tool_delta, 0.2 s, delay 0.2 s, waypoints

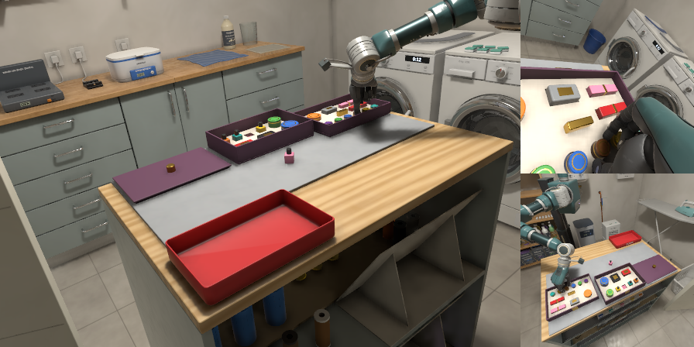R 254 408 1166, -1 100 5, 26 -4 97, 15, tips 15 26 124, 15 68 126, 7 43 71, -10 41 61, -21 39 55. Base. Camera 449, -5 45 89, 99 10 0

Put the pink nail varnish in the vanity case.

R501500489500500500501t500500500i500500500m499501502r500500505l500501503 B500500500
